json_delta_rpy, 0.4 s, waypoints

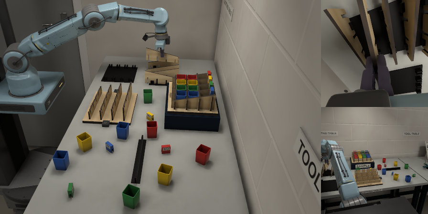R 738 200 111, 9 -1 -100, -11 -99 0, 5. Base. Camera 777 -1248 731, -2 83 -55, 100 4 2

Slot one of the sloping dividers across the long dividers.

{"arm": {"position": {"x": -28.2, "y": -41.3, "z": 20.0}, "rotation": {"roll": -0.3, "pitch": 0.2, "yaw": -28.0}, "grip": 0.00}, "base": {"forward": 0.0, "left": -0.5, "turn_left": 0.0}}
